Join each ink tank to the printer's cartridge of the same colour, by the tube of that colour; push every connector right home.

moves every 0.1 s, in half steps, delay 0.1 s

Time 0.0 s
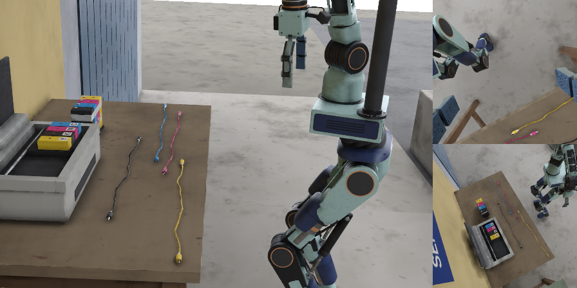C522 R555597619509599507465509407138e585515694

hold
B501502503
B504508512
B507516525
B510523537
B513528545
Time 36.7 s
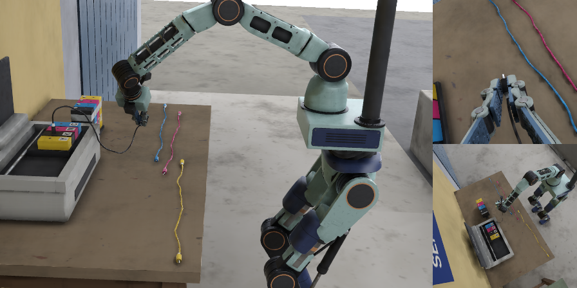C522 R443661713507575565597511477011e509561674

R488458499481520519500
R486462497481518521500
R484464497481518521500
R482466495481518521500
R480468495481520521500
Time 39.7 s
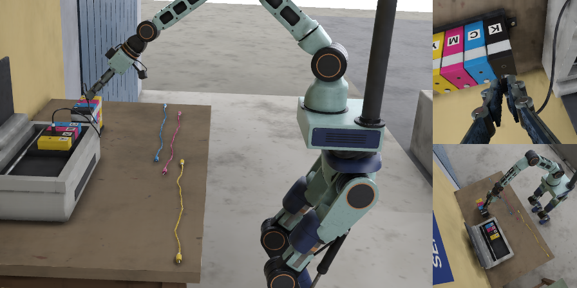C522 R404640705433575501498499400011e525540700

hold
hold
R498504500
R496508498
R496514496
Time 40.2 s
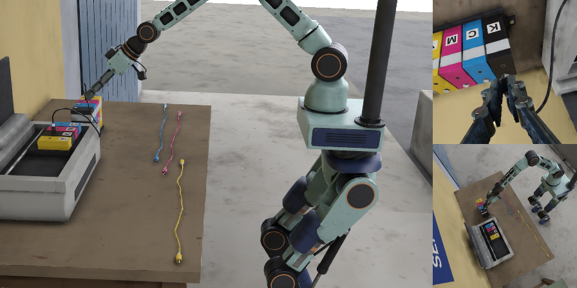C522 R404640705433574501498499400011e525540700

R496514496
R496512498
R496508498
hold
hold
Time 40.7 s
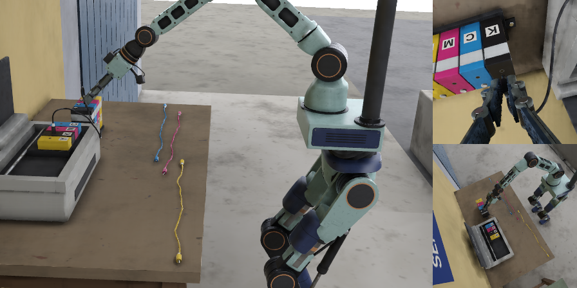C522 R403643704433574501498499400011e523542700

hold
R500502500
R500506500
R500506502
R498504502
R498504502
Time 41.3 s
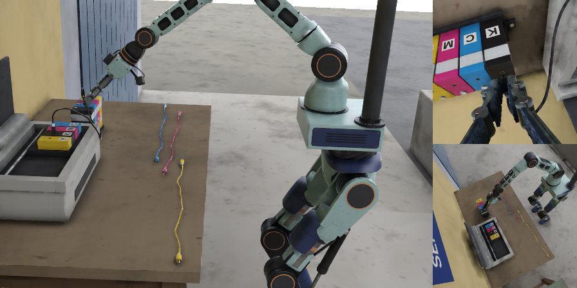C522 R402644704433574501498499400011e522542700

R500506500
R500506500
hold
R500504500
R500506500
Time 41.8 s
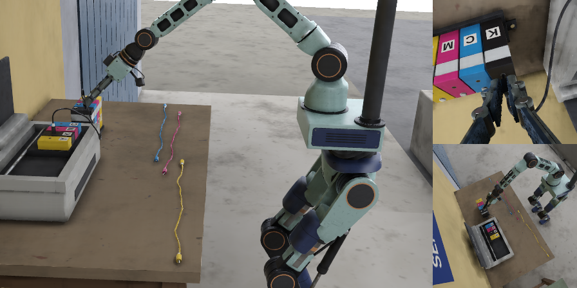C522 R402645704433574501498499400011e522543700

R500506500
R500506500
R500508500
R500510500
R500510500
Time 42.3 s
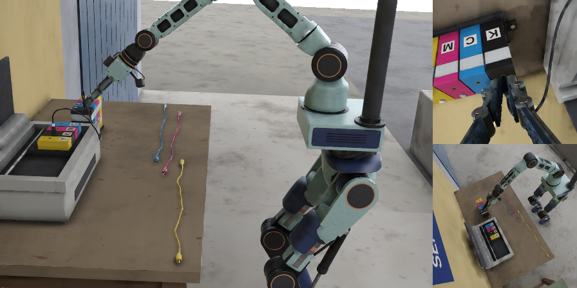C522 R402646704433574501498499400011e521543700

R498510500
R498512500
hold
R500514500
R500516500
hold
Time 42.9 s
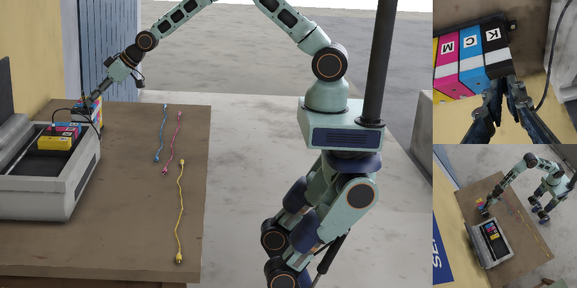C522 R402646704432574501498499400011e521544700

R500518500
hold
R500520500
hold
R498516500
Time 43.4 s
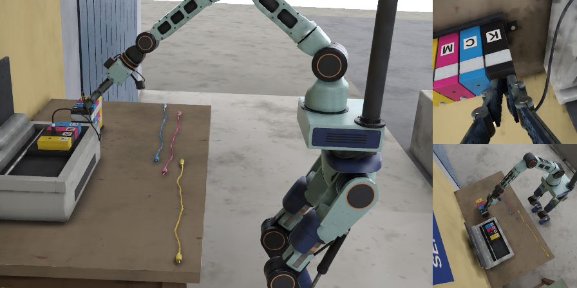C522 R402647704432573501498499400011e521544700

R498516500
R498518500
hold
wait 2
R500514500
R500510500
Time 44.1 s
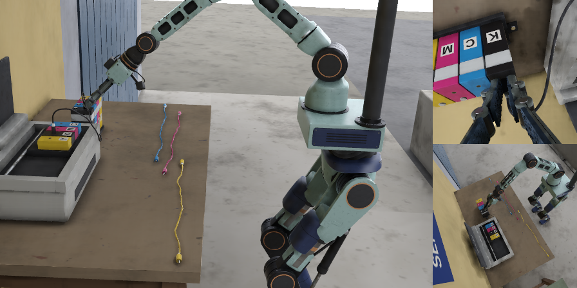C522 R402647704432573501498499400011e521544700

R502508500
R502506500
R502504500
R502502500
hold
R502500500
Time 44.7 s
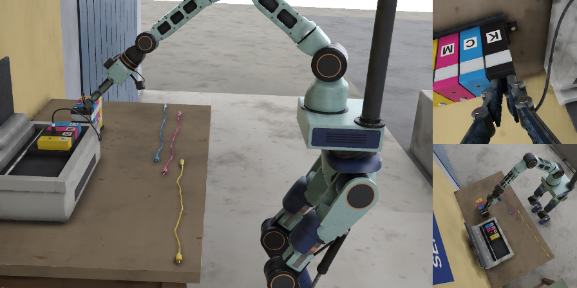C522 R402647704432574501498499400011e521544700

R502498500
R502496500
hold
R502494500
hold
hold
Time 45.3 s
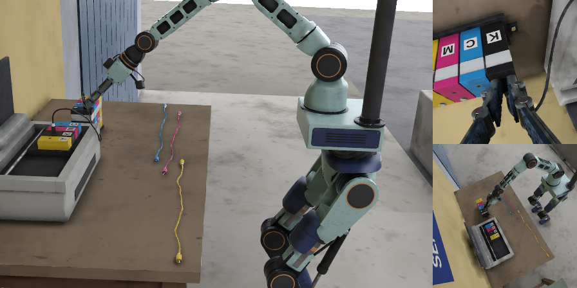C522 R402647704433574501498499400011e521544700

hold
hold
hold
R502498500
hold
hold
hold
R500500500
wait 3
R500500500500500500514
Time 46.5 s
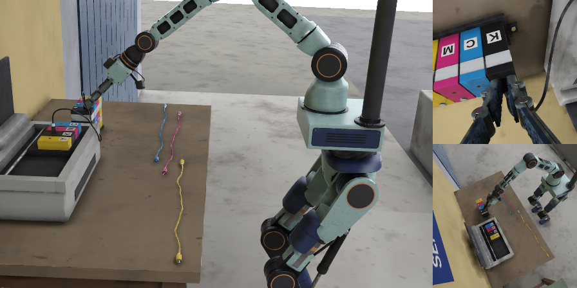C522 R402647704433574501498499400011e521544700

R500500500500500500513
hold
hold
hold
hold
R516474499
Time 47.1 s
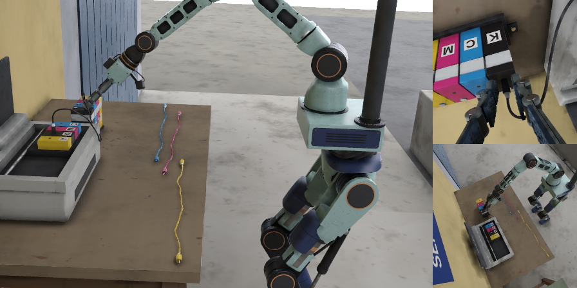C522 R402647704433574501498499400024e521544700

R534450498
R546440501502498498500
R547454507504496496500
R539474516509490489500
R535492520517484483500
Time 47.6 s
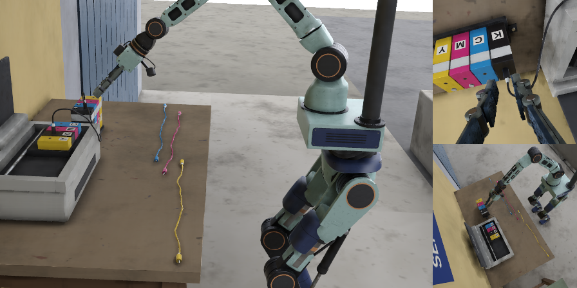C522 R412636705434575501500502400024e530534700

R532502524521480479500
R530502530521480479500
R532500536519480481500
R533500538519480481500
R531502542521480479500
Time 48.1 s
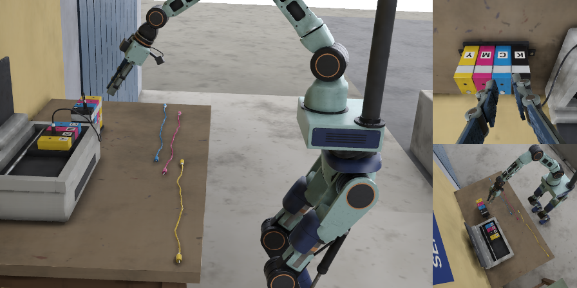C522 R421636713448585505520517404024e533532702

R529502546521480479500
R527502546519480481500
R527500546519480481500
R527502548521480481500
R527502550521482481500
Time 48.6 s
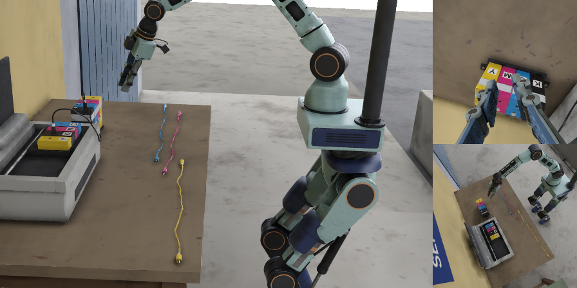C522 R429636726463592513542529414024e533533705

R530502554521482479500
R528500558521480479500
R526502556519480481500
R526500556519480481500
R524500557521480481500
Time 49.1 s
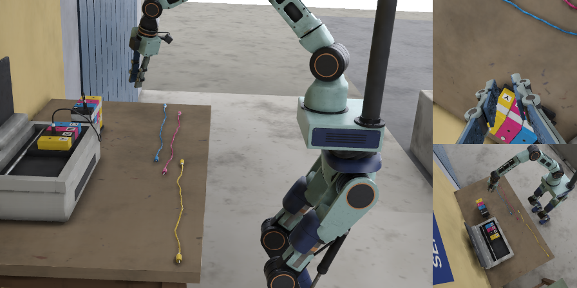C522 R437636741477594524563533430024e531535706

R520500557521482481500
R520504561521482481500
R522506565521480481500
R525512571521480481500
R525516577521480481500
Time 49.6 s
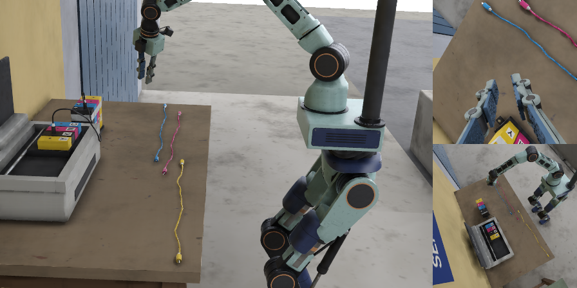C522 R443637758489591539580531449024e529538708

R523520579521480481500
R525524577521480481500
R525528577519482481500
R525534577519480481500
R521536577521480481500
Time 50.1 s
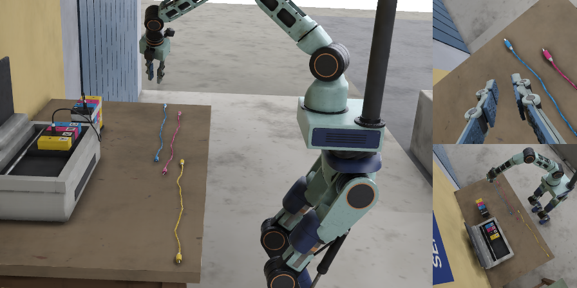C522 R450643779497584554593522470024e525543712

R521538575521480481500
R516542569521480483500
R516546563521480483500
R513548553521480481500
R511550545519480481500
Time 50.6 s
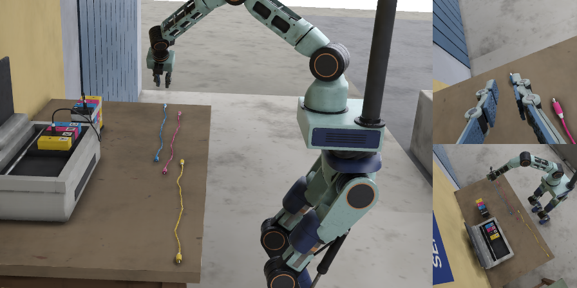C522 R455654798500573568599508491024e520552715

R506560538513486487500
R504570530508492495500
R499566520
R497550514
R498526506
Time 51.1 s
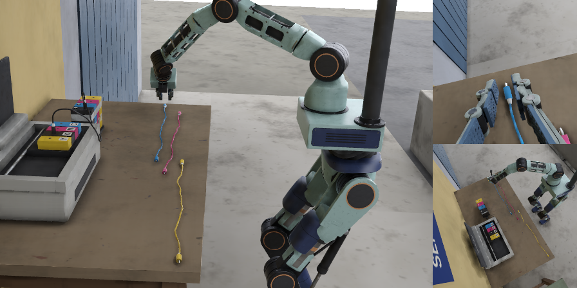C522 R456670807499567574600500501024e513566716

hold
hold
hold
R500504500500500500497
R500508498
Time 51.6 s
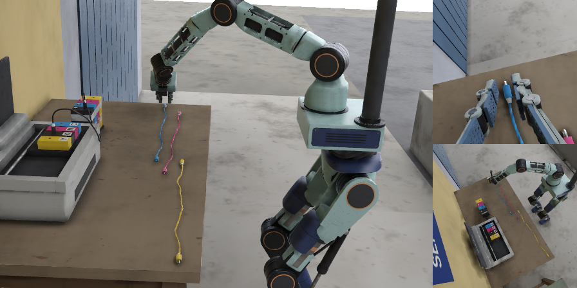C522 R456672807499567574600501501024e512568717

R500514496
R500516496500498500500
R500514496
R500508496
R500504498
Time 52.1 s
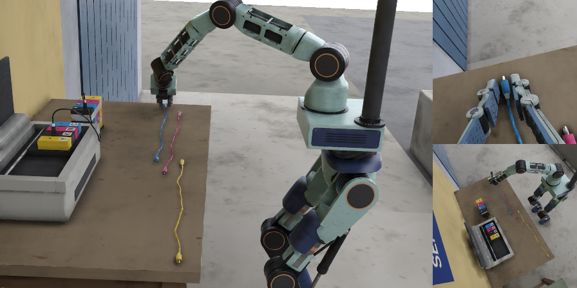C522 R456676806498567574600501502021e511570716

R500502500
hold
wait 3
R500502500
Re500502506
R500504498
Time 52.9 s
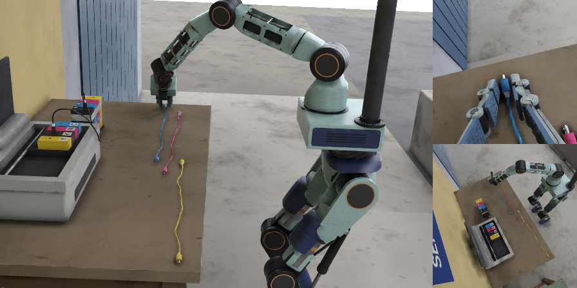C522 R456676806498567574600501502021e511571716

hold
R500504500
R500504500
R500504500
R500500500
hold
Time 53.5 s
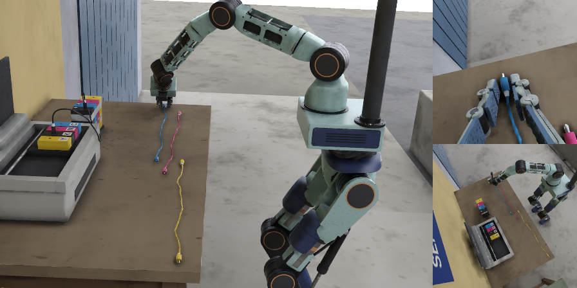C522 R456677806498567574600501502021e511571717

hold
hold
hold
hold
R500500500500500500479
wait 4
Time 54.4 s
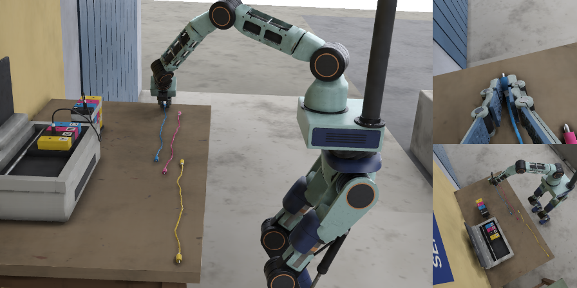C522 R456677806498567574600501502011e511571717

hold
hold
hold
R500474498498504502500
R498446494494508506500
R497424488489512511500
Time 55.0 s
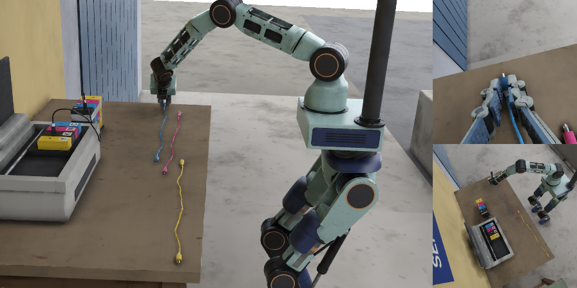C522 R456673806499568573600502500011e511570716

R497418482485514513500
R492430474481516515500
R490448469481518517500
R488460465481520519500
R485466457479520519500
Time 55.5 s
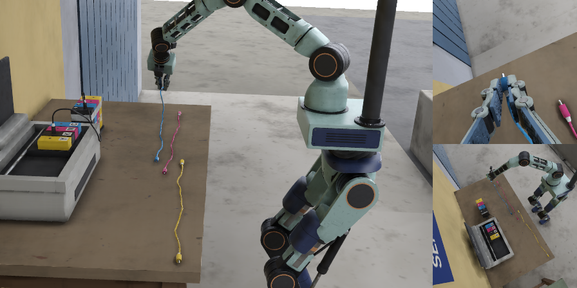C522 R454656799498578563598515485011e520555719

R483468453479522519500
R481470449479520519500
R480472445479520519500
R478474443479520519500
R478478441479520517500
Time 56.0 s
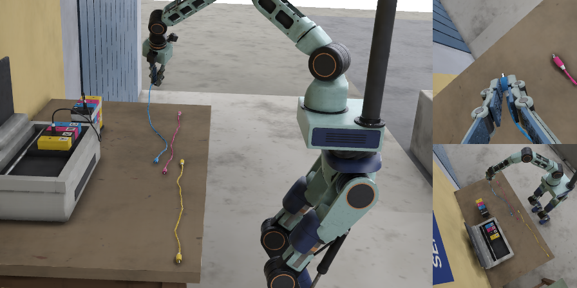C522 R449648786493587548588528462011e525548719

R476480437479520519500
R474480436479520519500
R472480436479520519500
R472484436479520519500
R474486438479520519500
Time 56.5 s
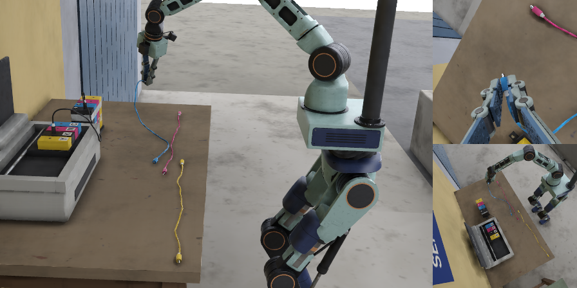C522 R442642768484593533573534441011e528543717

R474486440481518519500
R472488440479518519500
R472490442479520519500
R474492446479520519500
R474492446479520519500
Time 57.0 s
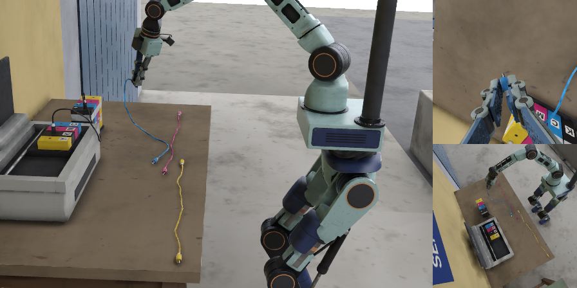C522 R435639752472594520554533423011e531539715

R475492448479520519500
R477492449479520519500
R477492449479520519500
R477490447481520519500
R475490448481518519500
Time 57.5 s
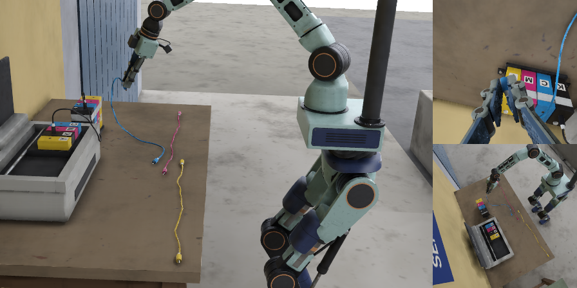C522 R428637738458590510533525409011e534536713

R473492450479518521500
R471492454479520521500
R469494456479520519500
R467496456479520519500
R465498458481520519500
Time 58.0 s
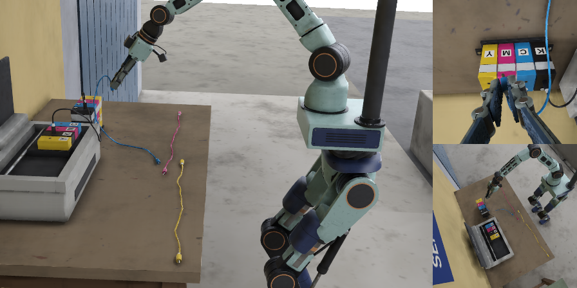C522 R420635724443582503512512401011e535533710

R463498460481518519500
R454510467487512513500
R444522474493508508500
R449530483496504504500
R461528492
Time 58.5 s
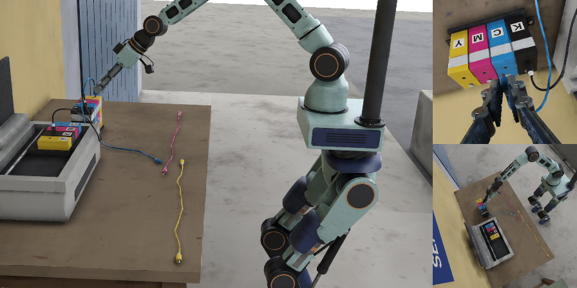C522 R407638715434575501498500400011e529538707

R478514499
hold
hold
hold
hold
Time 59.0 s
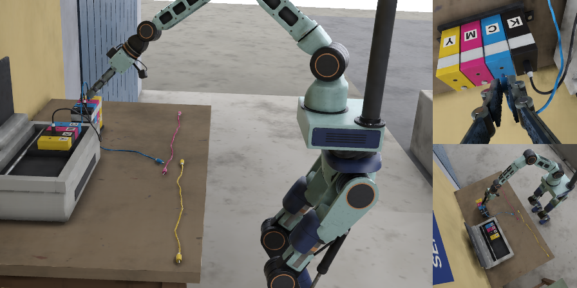C522 R403641715433574501498499400011e524542707

hold
R500502500
R498506500
R496510500
R496508500
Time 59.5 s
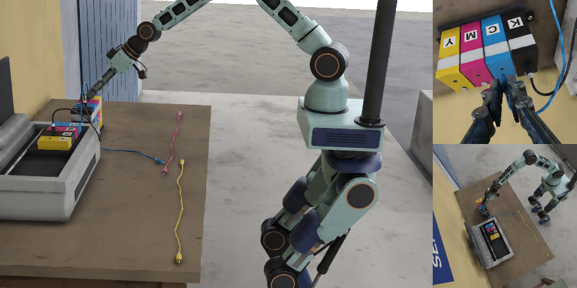C522 R403642715433574501498499400011e524543707

R498506500
R500504500
R500504500
R500504500
R502506500
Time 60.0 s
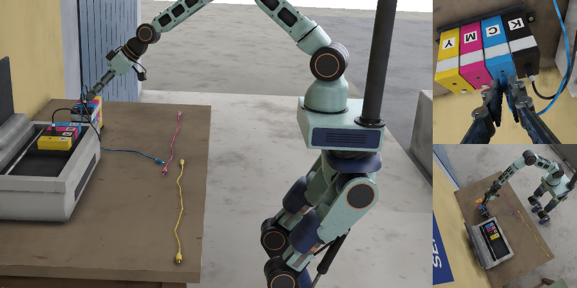C522 R403643715433574501498499400011e523544707

R500506500
hold
R500504500
R500504500
R500506500
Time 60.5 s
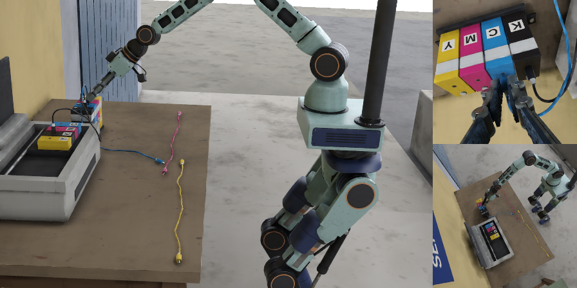C522 R403644715433574501498500400011e523544707

R500506500
R500506500
R500508500
R500508500
R500510500
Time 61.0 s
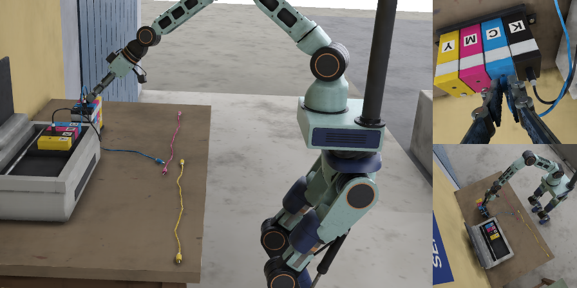C522 R403645715433574501498500400011e523544707

R500510502
R500512502
hold
R500514500
R500516500
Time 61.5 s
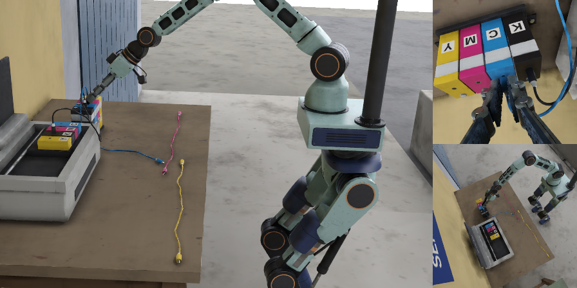C522 R403645715432574501498499400011e522545708

R500516500
R500518502
R500520502
hold
R500516500
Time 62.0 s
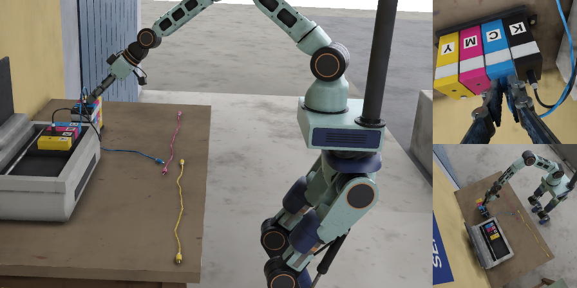C522 R403647715432573501498499400011e522545708

R500516500
R500518500
hold
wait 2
R500514502
R500510502
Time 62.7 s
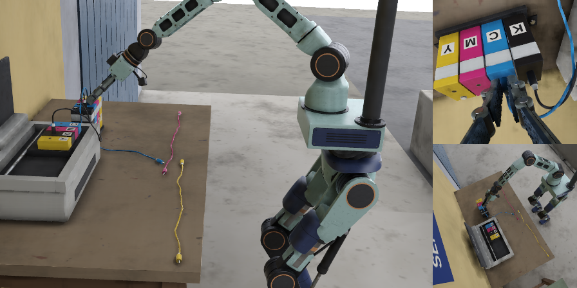C522 R403647715432573501498500400011e522545708

R500506500
R500504500
R500502500
hold
R502500500
R502498500
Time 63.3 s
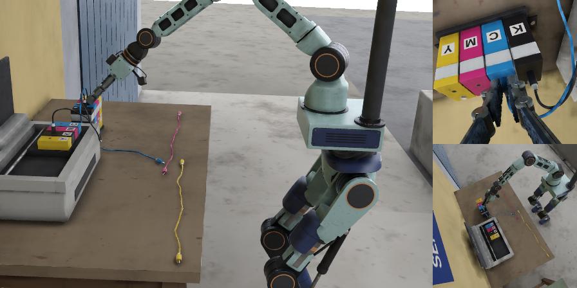C522 R403647715433574501498499400011e522545708

hold
R500496502
R500494502
hold
hold
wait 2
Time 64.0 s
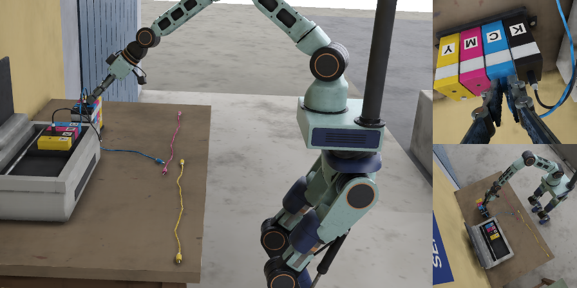C522 R403647715433575501498499400011e522545708

hold
hold
R502498500500500500500
hold
hold
hold
R500500500
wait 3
R500500500500500500514
R500500500500500500513
hold
hold
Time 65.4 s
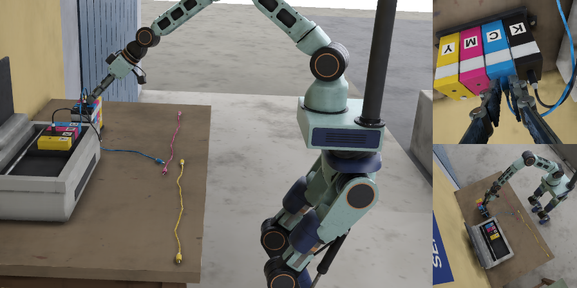C522 R403646715433575501498499400020e522545708

hold
R502500500
hold
hold
hold
R514476501500500502500
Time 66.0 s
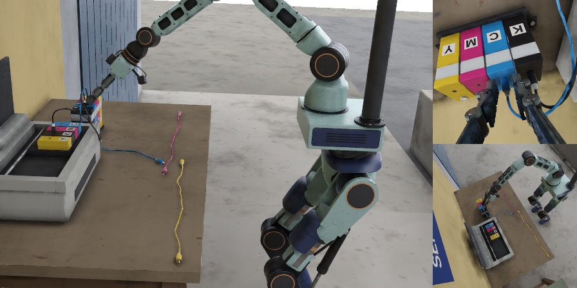C522 R403646715433575501498499400024e522545708

R532452502
R546442499500502498500
R552454493498502494500
R551476485493506484500
R549494481490510475500
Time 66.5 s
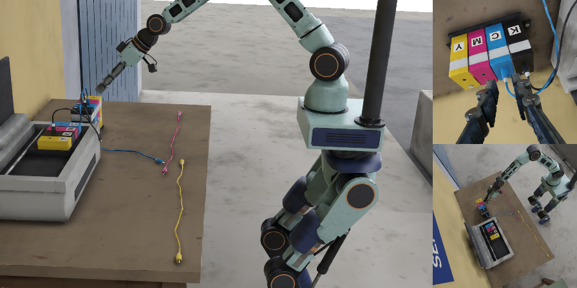C522 R413635714435576501497498400024e531535706

R544502473488512471500
R544504469488512469500
R544504469488512469500
R542506467488512469500
R540508465486512469500
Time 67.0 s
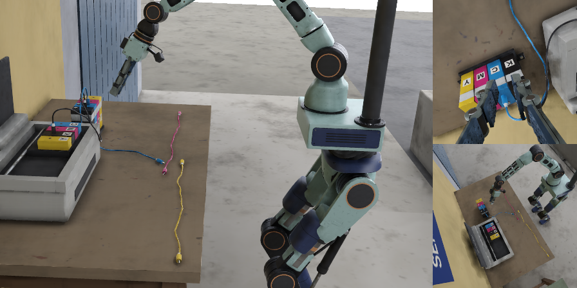C522 R426636707457590497484490402024e533532699

R538508463486512469500
R538506465488512471500
R540506463488512471500
R536508462488512471500
R534510464488512469500
